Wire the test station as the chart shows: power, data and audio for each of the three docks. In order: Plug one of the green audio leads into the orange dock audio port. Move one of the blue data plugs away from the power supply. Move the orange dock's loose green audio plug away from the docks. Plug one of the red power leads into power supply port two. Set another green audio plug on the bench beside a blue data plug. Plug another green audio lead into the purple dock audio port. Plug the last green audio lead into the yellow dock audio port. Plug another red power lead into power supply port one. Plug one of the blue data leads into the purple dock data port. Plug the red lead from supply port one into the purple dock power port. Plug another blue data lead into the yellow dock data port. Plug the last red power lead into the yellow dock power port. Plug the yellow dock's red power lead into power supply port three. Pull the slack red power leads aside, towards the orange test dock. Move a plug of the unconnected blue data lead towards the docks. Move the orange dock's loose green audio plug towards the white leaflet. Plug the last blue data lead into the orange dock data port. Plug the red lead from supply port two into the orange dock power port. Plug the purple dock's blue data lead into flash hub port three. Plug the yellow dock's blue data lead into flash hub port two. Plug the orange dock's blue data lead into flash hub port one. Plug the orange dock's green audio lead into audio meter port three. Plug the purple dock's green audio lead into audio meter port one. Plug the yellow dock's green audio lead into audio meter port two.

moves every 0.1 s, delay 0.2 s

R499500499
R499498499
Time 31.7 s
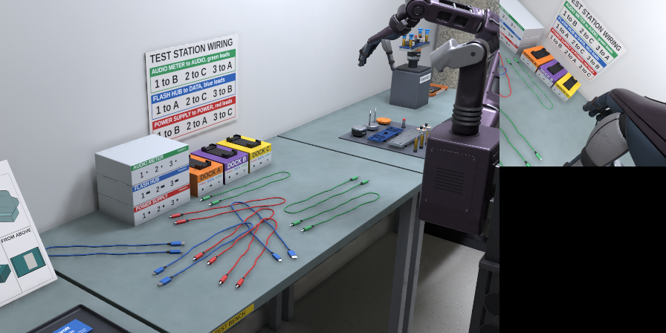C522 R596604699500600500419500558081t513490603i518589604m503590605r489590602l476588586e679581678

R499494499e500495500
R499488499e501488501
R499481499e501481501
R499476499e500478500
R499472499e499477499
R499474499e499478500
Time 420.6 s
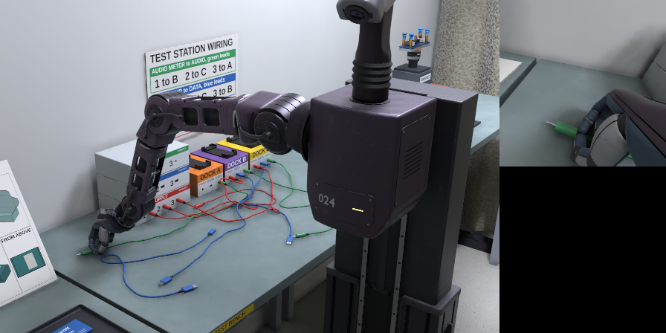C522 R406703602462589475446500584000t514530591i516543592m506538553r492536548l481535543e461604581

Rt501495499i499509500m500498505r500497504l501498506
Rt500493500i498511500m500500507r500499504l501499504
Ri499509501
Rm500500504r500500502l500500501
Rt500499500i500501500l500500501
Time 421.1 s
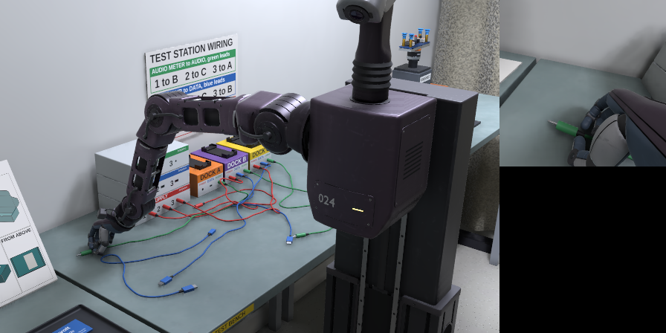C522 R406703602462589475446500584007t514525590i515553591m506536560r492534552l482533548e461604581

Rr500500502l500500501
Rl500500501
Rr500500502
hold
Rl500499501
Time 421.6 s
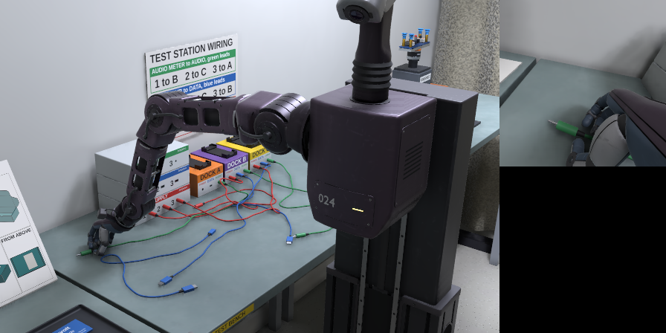C522 R406703602462589476446500584010t514523590i515555592m506536562r492534554l482533549e461604581

hold
hold
R500495498500499500500
R501491499
R505486500
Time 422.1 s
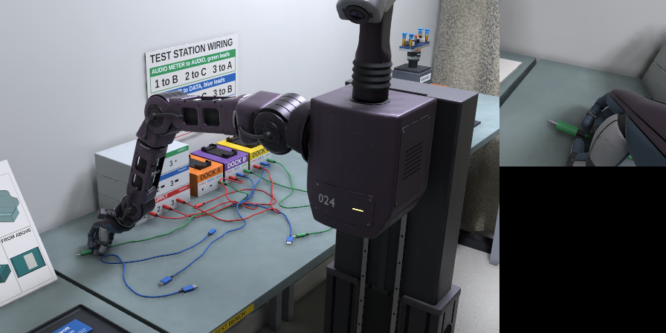C522 R406703602462589475446500584010t514523590i515555592m506536562r492534555l482532550e461604581

R508483501
R510484501
R509489501
hold
R502498499
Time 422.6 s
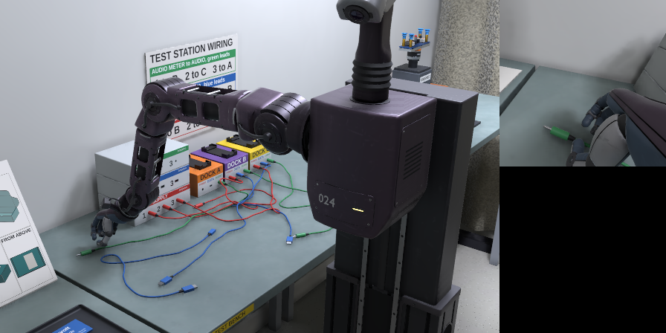C522 R409696603462589475446500584010t514523590i515555592m506536562r492534555l482532550e460597580

hold
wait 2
R501499499499501499500
R503498500497504498500
R506496501493507497500
R510493502490512495500
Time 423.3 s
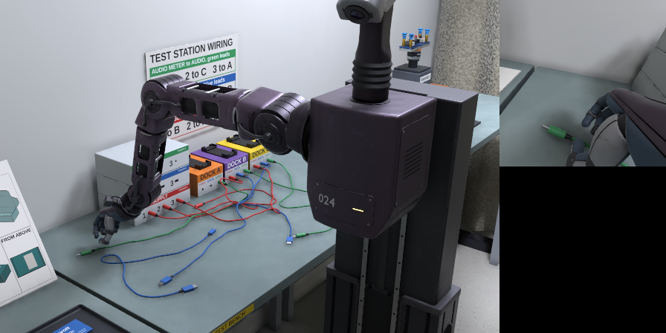C522 R410695603462589475446500584010t514523590i515555592m506536562r492534555l482532550e460595580

R514490503487517492500
R519488505485522490500
R525485508485527489500
R530480510485533488500
R535475512487538487500
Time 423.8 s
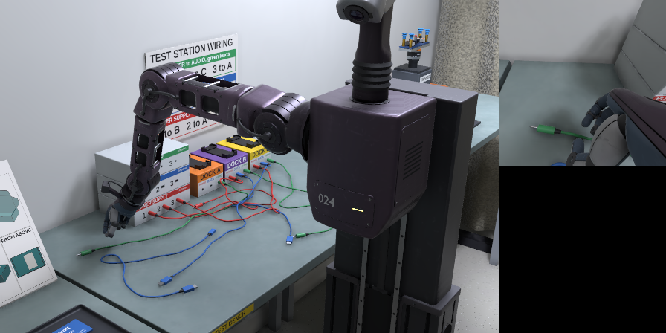C522 R416692605464587467469522592010t514523590i515555592m506536562r492534555l482532550e460588579

R541471514489543485500e502469491
R547467515493547485500e504468491
R552462515498550485500e506468491
R556458514503552484500e508468491
R558455510507552484500e509470490
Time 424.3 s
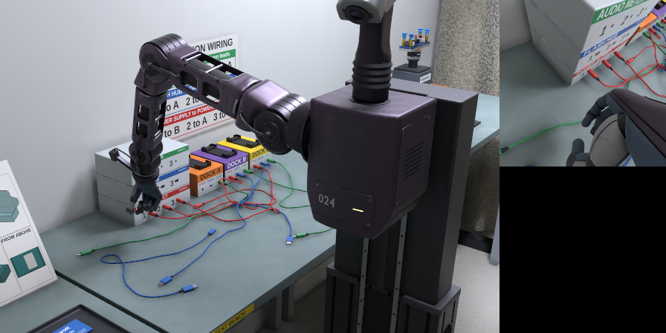C522 R435679611462589474540541582010t514523590i515555592m506536562r492534555l482532550e461572576

R558452507511551485500e510471490
R557452503513548486500e511473490
R553452499514544486500e511476491
R548455496515539487500e510480492
R541460494515533488500e509484493
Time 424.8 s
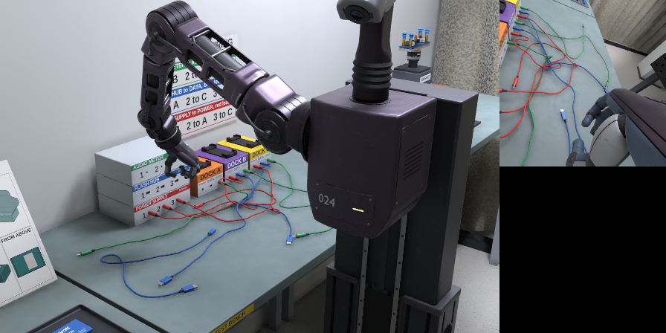C522 R464656618480597515597517519010t514523590i515555592m506536562r492534555l482532550e466555571

R534467492513527490500e507487494
R526473493510521492500e506491495
R518481494507514494500e503495497
R510490496504507496500e501498499
hold
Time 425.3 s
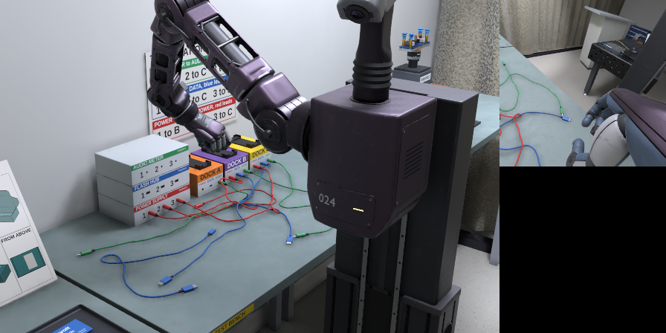C522 R485637616512591539594502466010t514523590i515555592m506536562r492534555l482532550e471546567

hold
R500500499500500500500
hold
hold
R499504499
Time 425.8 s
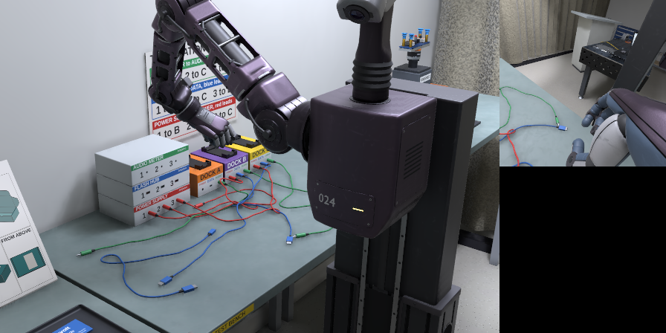C522 R487635616518589542592500461010t514523590i515555592m506536562r492534555l482532550e472545566

R498510500
R496520502
R494529504
R492539506
R490547507i500501500
R489553508
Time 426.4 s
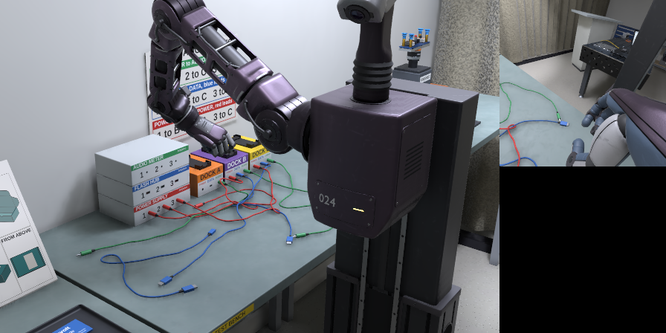C522 R486642617518589541592500460010t514523590i515555592m506536562r492534555l482532550e469551569

R489554508
R490554507500500501500
R490553506t500499500
R491550505
R493546504501500501500
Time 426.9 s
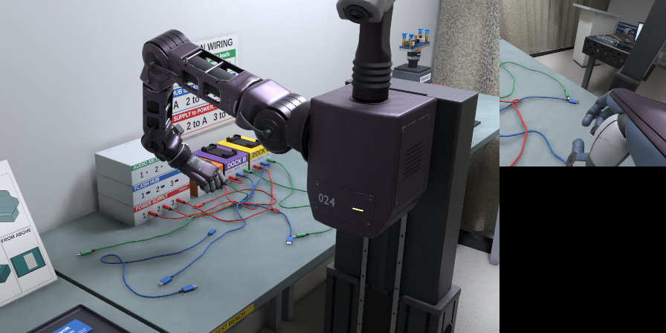C522 R481666621519589541592499460010t514523590i515556592m506536562r492534555l482532550e462575579

R496539503
R498531501
R499521500
R500513499
R500506499
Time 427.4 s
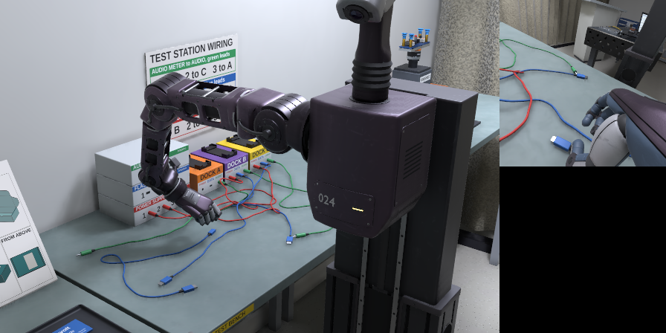C522 R477691624518589542591500460011t514523590i515556592m506536562r492534555l482532550e462597582

hold
hold
R502502500500499500500
R505505502
R507510505500498500500
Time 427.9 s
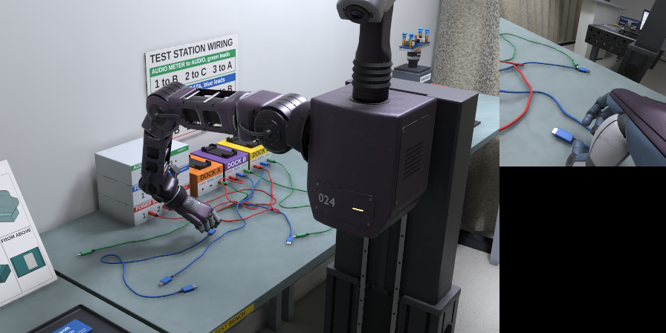C522 R477695624518589542592500460011t514523590i515556592m506536562r492534555l482532550e462601582

R507513506500498500500
R506514504
R504512501
R502509499
R500505499
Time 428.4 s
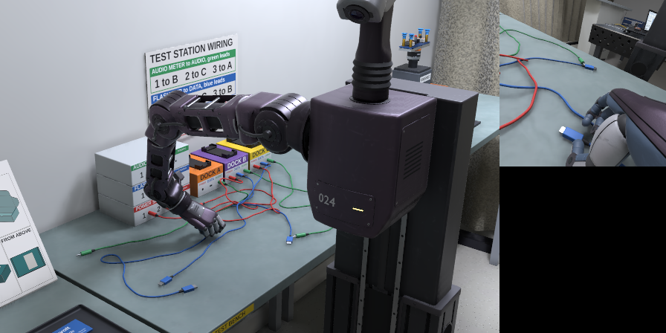C522 R479701627517589542593500462011t514523590i515556592m506536562r492534555l482532550e463607583

hold
hold
Rt500505500i500495500
hold
hold
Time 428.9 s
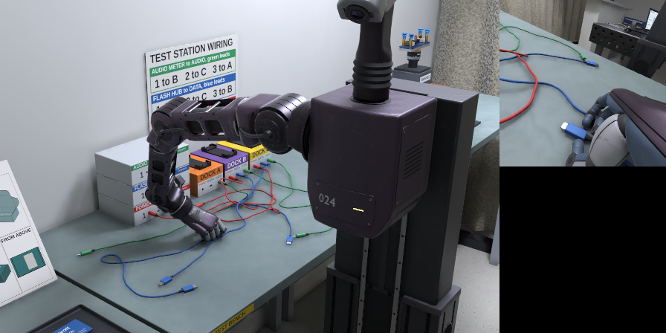C522 R480703627517589542593500462011t514523590i515556591m506536562r492534555l482532550e464610583

Ri501495500
Ri501495500
Rt500502500i501495500
Rt500499500i500499500
Rt500502499i500498498m500500499r500500499l501501499
